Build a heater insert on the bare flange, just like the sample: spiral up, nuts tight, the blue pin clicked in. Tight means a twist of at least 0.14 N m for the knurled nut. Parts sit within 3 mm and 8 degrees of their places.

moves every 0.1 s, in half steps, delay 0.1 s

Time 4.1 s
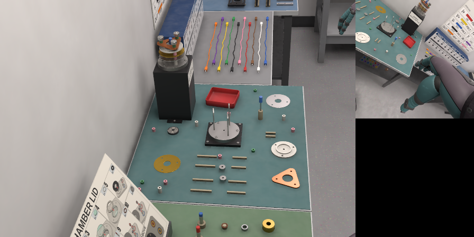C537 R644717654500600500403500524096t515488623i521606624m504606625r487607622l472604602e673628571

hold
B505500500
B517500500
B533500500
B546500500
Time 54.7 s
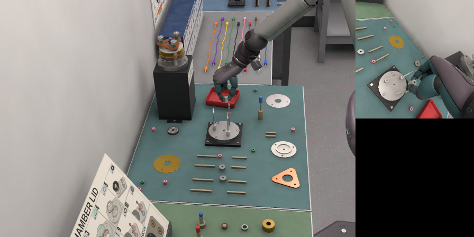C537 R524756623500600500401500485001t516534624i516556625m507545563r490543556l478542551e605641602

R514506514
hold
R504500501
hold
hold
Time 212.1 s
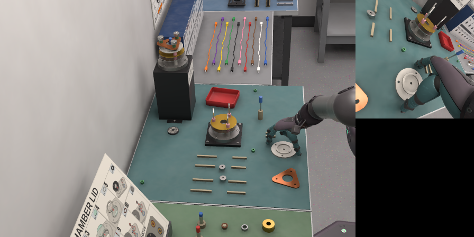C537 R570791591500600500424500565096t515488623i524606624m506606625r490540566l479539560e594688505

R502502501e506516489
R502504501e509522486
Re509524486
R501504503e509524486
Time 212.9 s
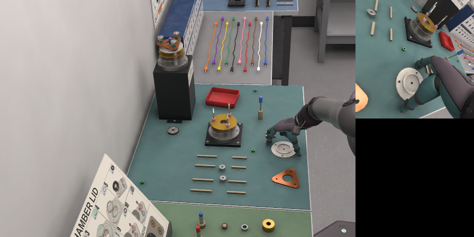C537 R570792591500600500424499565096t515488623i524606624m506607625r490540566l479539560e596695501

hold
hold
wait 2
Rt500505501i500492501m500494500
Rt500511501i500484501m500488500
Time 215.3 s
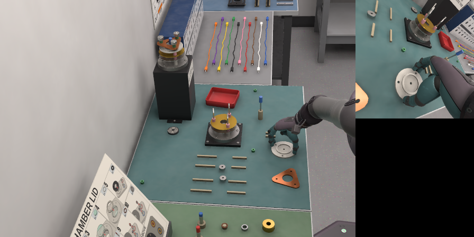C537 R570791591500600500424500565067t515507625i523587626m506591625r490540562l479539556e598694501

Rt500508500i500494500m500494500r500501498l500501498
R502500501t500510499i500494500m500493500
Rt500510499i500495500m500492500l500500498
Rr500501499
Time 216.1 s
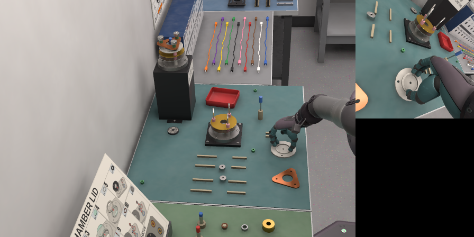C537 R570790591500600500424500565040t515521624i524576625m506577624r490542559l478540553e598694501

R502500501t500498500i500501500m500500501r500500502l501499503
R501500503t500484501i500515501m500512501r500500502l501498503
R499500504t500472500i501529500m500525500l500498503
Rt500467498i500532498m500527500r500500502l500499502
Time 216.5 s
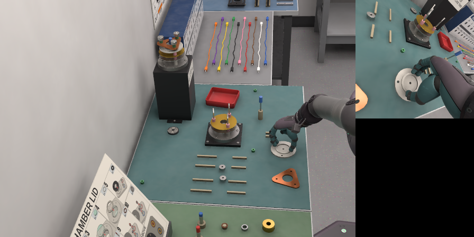C537 R570790591500600500424500565066t515507625i524589626m506589626r490541562l479538557e598694501

R499500504t500480498i500518498r500500502
R501504503r500500502l500500501
R501508503t500502501i500496502m500499500r500500502
R502512501l500501501
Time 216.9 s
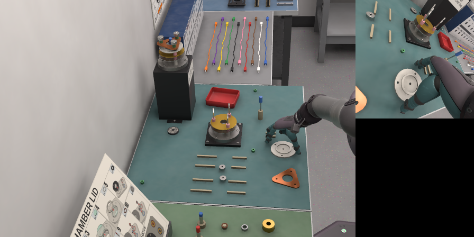C537 R570791592500600500424500565096t515488623i524606624m506606626r490541564l479538558e597695501

R502510501r500499501e503524491
R502506501r500499501l500501501e505522491
Re506514494
hold
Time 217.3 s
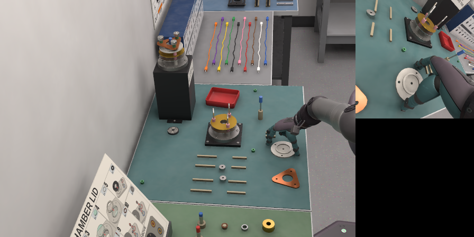C537 R570792592500600500424500565096t515490624i524603625m506604626r490540566l479539559e597699500

Rm500499499
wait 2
R502504501
R502506501
R502510501
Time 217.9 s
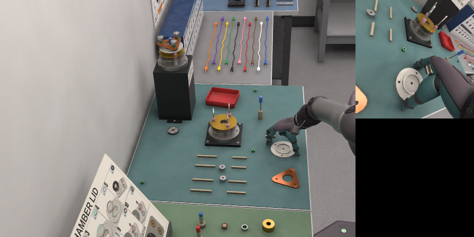C537 R570792592500600500424500565096t515491624i524603625m506603625r490540566l479539560e598699499

R502510501m500500501
hold
hold
Rm500500502
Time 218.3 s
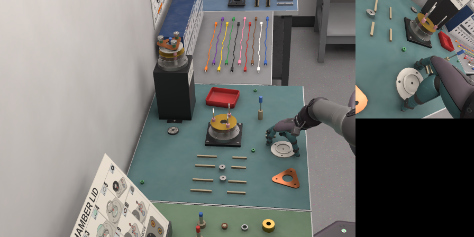C537 R570793592499600501424498565096t515490624i524603625m506603624r490540566l479539560e599700499

hold
Rm500501502
hold
hold
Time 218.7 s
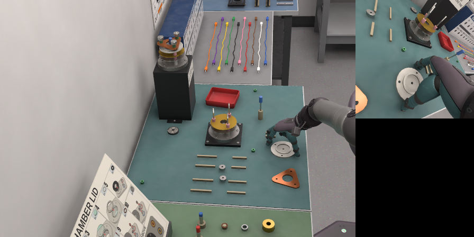C537 R570792592498600502424498565096t515490624i524603625m506603625r490540566l479539560e599701498

Rt500506500i500494500m500496500
R501508503t500506501
Rt500507501i500495500m500495500
Rt500508501i500495500m500494501
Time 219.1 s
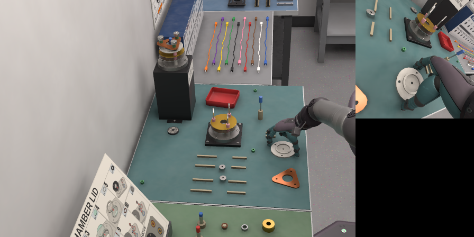C537 R570793592499600501424498565092t515492624i524597625m507603624r490540566l479539560e599701499

R502508501i500495500m500493501
Ri500495500
Rt500505501i500499500
Rt500503501
hold
Rt500510501i499495500m499494501
Rt501523502i499489501m499488501r500500498l500500498
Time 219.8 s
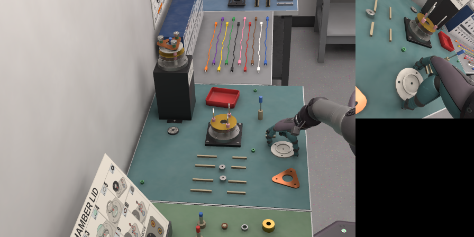C537 R569793592499600501424499565089t515494624i524594625m507602624r490540566l479539560e598700499

Rt501536500i499483501m499482501r500500497
R502508501t502537500i499482501m500482501l501500497
R502506501t502536498i499479499r500500497
R501504503i498478499m500489500r500500497l501501498
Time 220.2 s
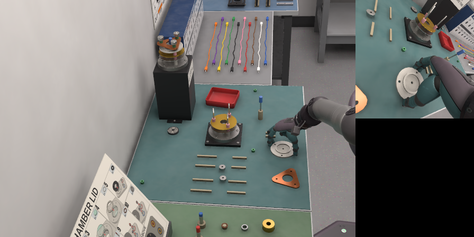C537 R570792592499600501424499565080t515499625i525594625m506594625r490540563l479539557e598700499

R502502501l500500498
Rt502530499i498480500m500492500r500500497l500500498
R499502502t502523500i498484500m500495500l500500498
R499506502t501515501i499494501m500497501r500501498l500501498
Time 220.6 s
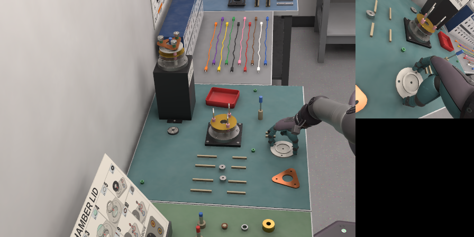C537 R570791592499600500424499565067t515508625i524588625m506591625r490540559l479540554e598698499

R499506502t501510500m500498500
R500504500t501512500i499494500r499502500
Rt501513500i499493500m500497500
Rt501514500i499492500
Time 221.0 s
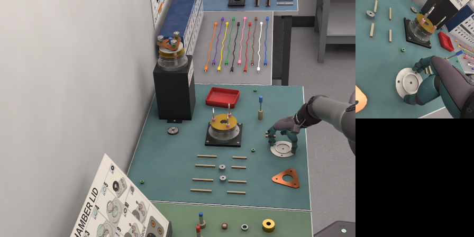C537 R570791592500600500424500565067t514508625i524588626m506591625r490542559l479541553e598698500

Rt501515499m500496500
Rt501517499i499491500m500495500r500500499
hold
Rt502519499i499489500m500494500
R501502503t502520499m500493500l500501499
R501500503t502522498i499488500r500501499
hold
R499498502t502524498i499487500m500491500r500501499
R499496502t502525497i499486499r500500499
R499494502
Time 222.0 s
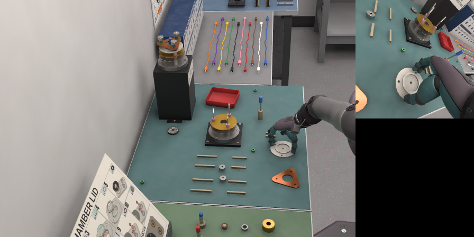C537 R570791592500600500424500565066t515508625i524588626m506591626r490543557l478542552e598697500

R502494501
R504494501
R504494501
hold
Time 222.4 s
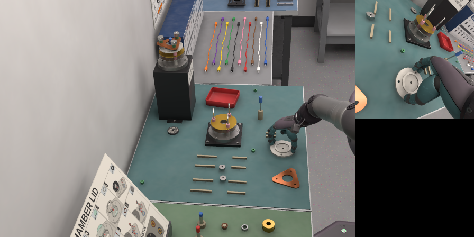C537 R570790592500600500424500565066t514508625i524588626m506591626r490543557l478542552e598696500

hold
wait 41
R499496502
R499492502
R499488502
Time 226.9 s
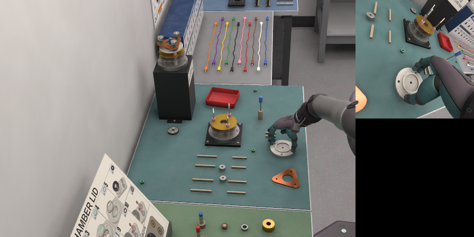C537 R569789592500600500424500565066t514508625i524588626m506591626r490543557l478542552e598695500

R499484502
R499480502
R499474504
R496468505500498500500
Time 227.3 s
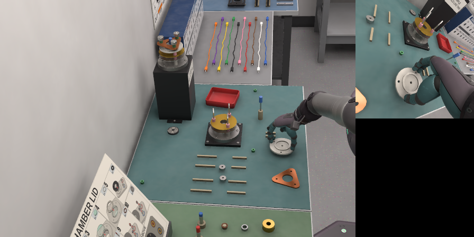C537 R569786592500600500424500565066t514508625i524588626m506591626r490543557l478542552e599691501

R493464508500496500500
R488462509500494500500
R485460512500492500500
R481458512500490500500
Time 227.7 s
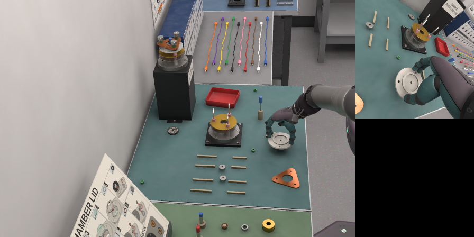C537 R567780593500600500422500563066t514508625i524588626m506591626r490543557l478542552e599683504

R477458515500490500500
R474456514500488500500e497446533
R473456516499488502500e498448533
R471454515499486502500
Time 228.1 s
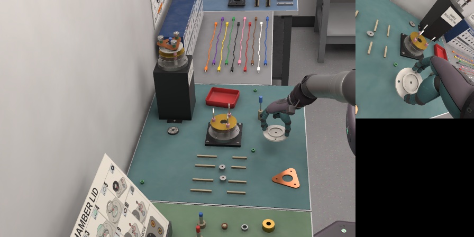C537 R562772595500600500418500557066t514509625i524588626m506592626r490543557l478542552e598674509

R472456518500486500500
R470458519500484500500
R468460523500484500500
R466464524500484500500
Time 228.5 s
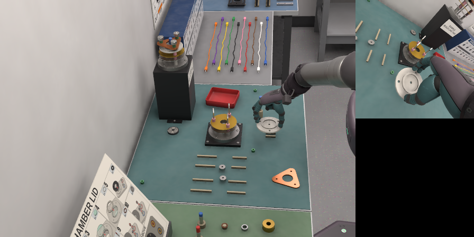C537 R557765598500600500413500549066t514509625i524588626m506592626r490543557l478542552e598667515

R464466523499484502500
R462470522499482502500
R461472524500482500500
R461474524500482500500
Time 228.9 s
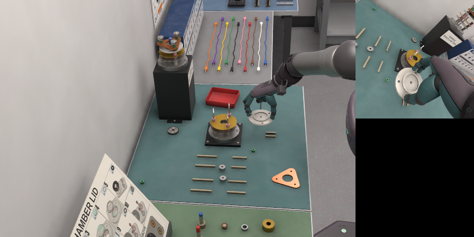C537 R550760602500600500408500540066t514509625i524588626m506592626r490543557l478542552e594663522

R461476524500482500500
R462480522499484502500
R460486522499484502500
R462490522499486502500
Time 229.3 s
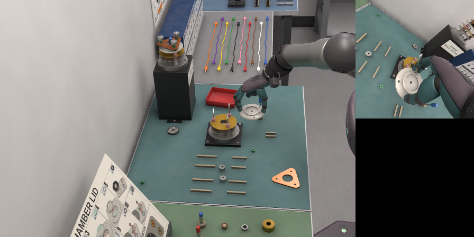C537 R542757606500600500405500530066t514509625i524588626m506592626r490543557l478542552e589662528

R462492522500486500500e467510526
R464494523500488500500
R465498521500488500500
R465500521499488502500
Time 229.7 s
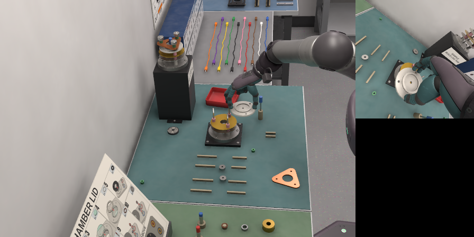C537 R535756610500600500402500522066t514509625i524588626m506592626r490543557l478542552e584664532

R464498523499488502500
R464498523499490502500
R464500523500490500500
R465500521500490500500e472518524
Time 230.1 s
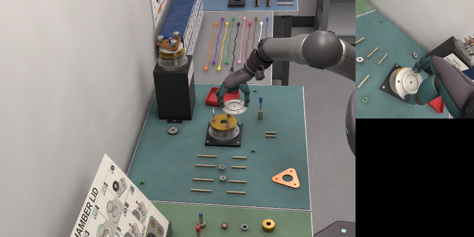C537 R528756613500600499401500515066t514509625i524588626m506592626r490543557l478542552e579665538

R465500519502490501500
R470500517501490503500
R475502516499492502500
R483502513500494500500
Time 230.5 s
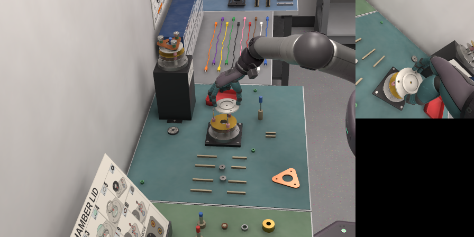C537 R522757616500600500400500509066t514509625i524588626m506592626r490543557l478542552e574668542

R485500512500496500500
R492498505
R496498505499498502500
hold
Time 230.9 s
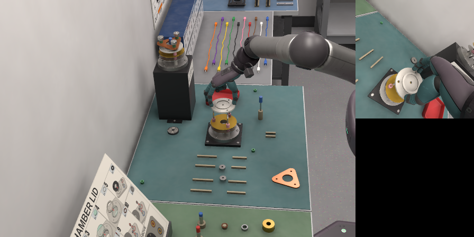C537 R520757618500600500400500507066t514509625i524588626m506592626r490543557l478542552e573669544

hold
R502498501500500500500
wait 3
R504498501
R506500500
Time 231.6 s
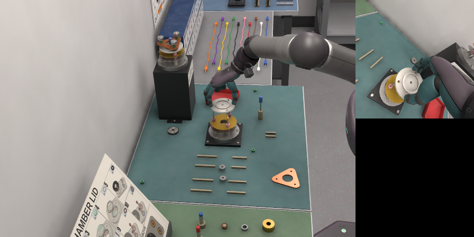C537 R520757618500600500400500507066t514509625i524588626m506592626r490543557l478542552e573669544

R506502500
R506504500
R504504501
R503504503
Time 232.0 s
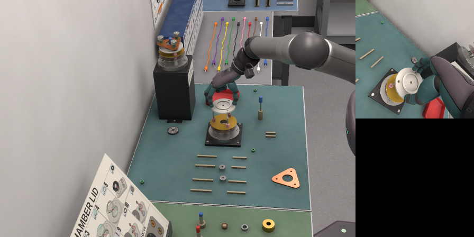C537 R520758617500600500400500507066t514509625i524588626m506592626r490543557l478542552e573669544

hold
hold
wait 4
R502498501500502500500
R502500501
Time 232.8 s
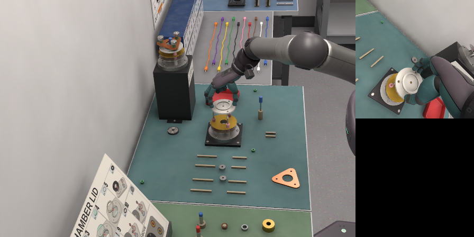C537 R520758618500600500400500507066t514509625i524588626m506592626r490543557l478542552e573669544

hold
R504500501
R504500501
R504502501
R502502501
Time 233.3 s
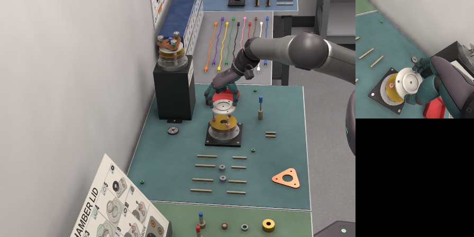C537 R520759618500600500400500508066t514509625i524588626m506592626r490543557l478542552e573669544

R502502501
R502502501
R504502501
R504502501
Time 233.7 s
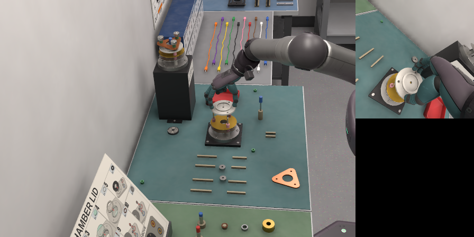C537 R520760617500600500400500508066t514509625i524588626m506592626r490543557l478542552e572670544

R504504501
R502504501
R502506501t502523494i499481497m500479496r500501499l500500499
Rt501520492i499481496m500480495
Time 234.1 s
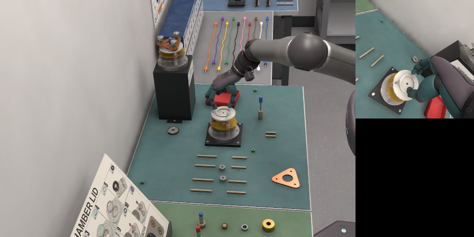C537 R520760617500600500400500508032t516531623i523574625m506582625r490543557l478542552e572670544

R504498501t501517493i499483496m500482496
Rt501512496i500489498m500489498
Ri500492499m500493499
Rt501507498i499491498m500495499
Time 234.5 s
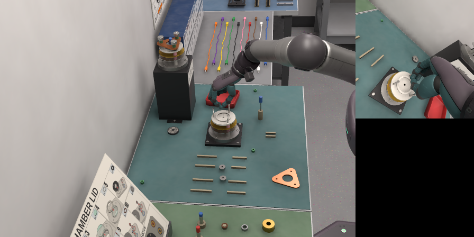C537 R520761617500600500400500508000t517548617i522557622m506561621r490544556l478542551e572670544

Rt501509497i499490498m500495500
Rt498488507i501503503m501504505r500497510l501497509
Rt498490506i501502502m501504505
Rt499493505i501499501m501501503
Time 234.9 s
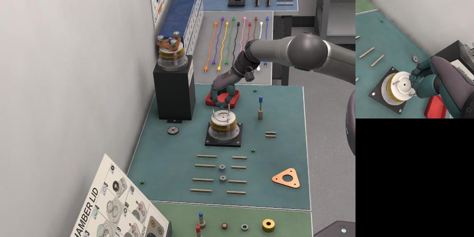C537 R520760617500600500400500508000t516544621i523557625m506559623r490541561l479539555e572670544

Rt500501502i500496501m500497501
Ri500496500m500495500
R502498501t500500501i500498500m500499500
R499492502t500495500i500504500
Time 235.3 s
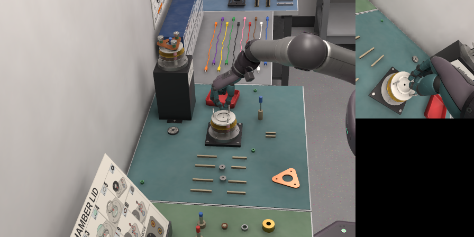C537 R520760617500600500400500508000t515541625i524554626m506557625r490541566l479539560e572670544

R497486501t500496500i500503500m500499500
R495474502t500488499i500512500m500508500
R492464504t500495500i500505500m500503500
R490462503t500488500i500511500m500511500
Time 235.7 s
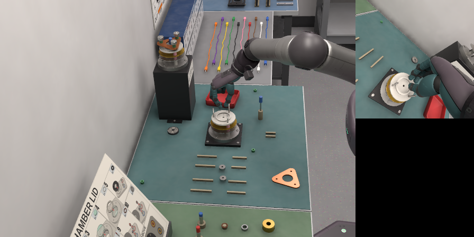C537 R519758617500600500400500508012t515533625i524561626m507561625r490541566l479539560e573668544

R491468501
R496480501
hold
hold
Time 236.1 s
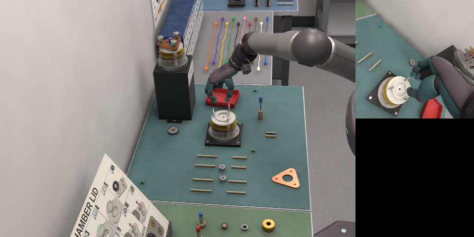C537 R518753617500600500400500508029t515524625i524569626m507569625r490541566l479539560e575666544

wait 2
Ri500501500
Rt500495501i499508502m499494497
Rt500483502i497520502m498482483
Rt500471500i496526500m499474463
Rt500470497i495527496m501481460
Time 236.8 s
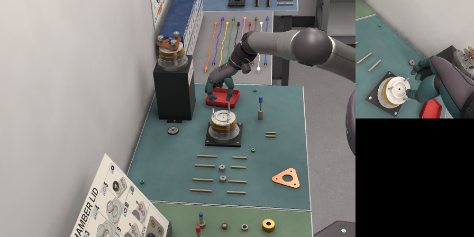C537 R518753618500600500400500508041t515514627i522583628m505556614r490541566l479539560e575666544

Ri494518496m501493472
Rm501499488
Rt500496499m500500494
Rm500500495
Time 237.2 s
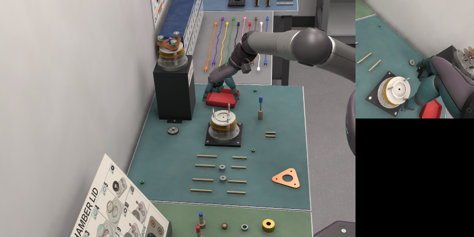C537 R518753618500600500400500508070t515489623i516606624m506543579r490541566l479539560e575666544

R499498504t501501501i500497501m500501496
R488500504502502501500t500502501e493514495
R472502507504504499500t500505501i500496501e488522491
R450504509509506499500t500506501i500494501e483534489
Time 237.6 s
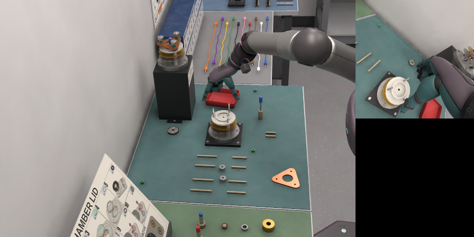C537 R516753618500600501400500508069t515489624i515603624m506544574r490541566l479539560e574668543

R429506514513508498500t500512501i500492501e476542491
R413506517515510499500t500506500i500493500e470552493
R406508519518512498500t500508499i500490496
R408514520517512500500t500508493i500490492
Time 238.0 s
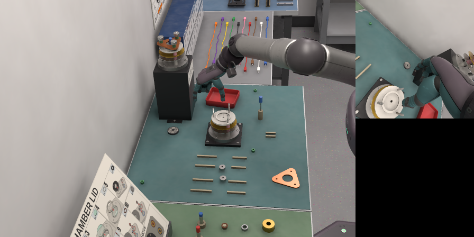C537 R503754621501600508401500513054t515500625i515594625m506544574r490541566l479539560e569676542

R412524519515510499500t500509492
R420540520511508500500t500505493i500496492e464570517
R428556523508508501500t500504493i500496493e462576522
R434570523506506500500t500505492i500496493e464578527
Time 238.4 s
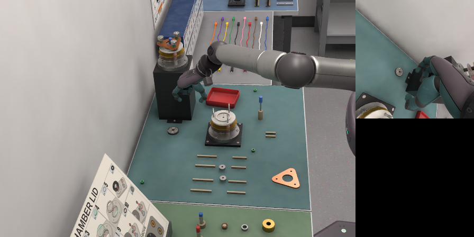C537 R488759624504599516402500519039t515509617i516583615m506544574r490541566l479539560e563688545

R441574521506504500500t500506497i500496500l500501499e469574533
R446576519504504499500t500501498i499500500l500501500e472572535
R456572516504504501500t500502500i500497499e478566532
R467566514t500507498i501492496m500500498r500500498l500500498e483556528
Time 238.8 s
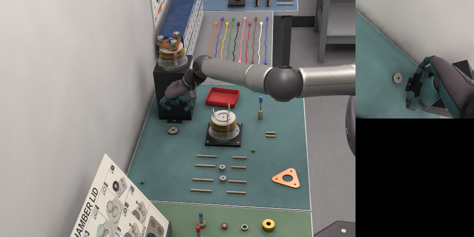C537 R477772628505598519403501523032t516514611i515580612m506544574r490541566l479539559e557701551

R481560512t500502496i500499497m500500501r500499500l500499500e487546525
R490554509t500505499i500496499m500500499r500500499l500500499e491538518
R498548506t500498497i500503498m500500501r500500501l500500501
R501544504
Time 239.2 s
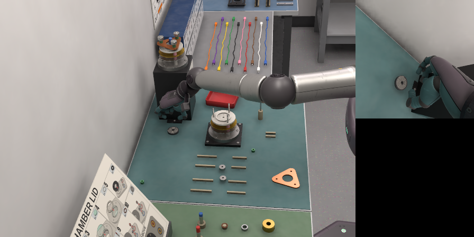C537 R473783630505598520403500523025t515519609i516575609m506544574r490540565l478539559e556708554

R501534503
R501524503
R502514501
hold
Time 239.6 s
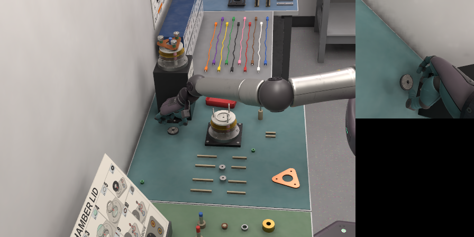C537 R472789630504598520403500523029t516517607i516577607m506544574r490540566l478539559e555710555

hold
hold
R501502503
R501504503
R501510503
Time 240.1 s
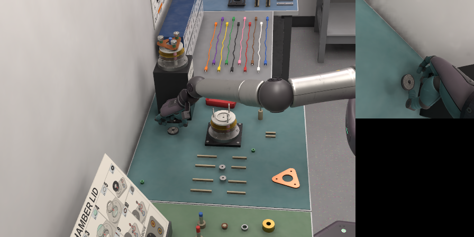C537 R472790630504598520403499523029t516517607i516577607m506544574r490540566l478539559e555711556

R502516501
R504518501
R504518501
R503514503
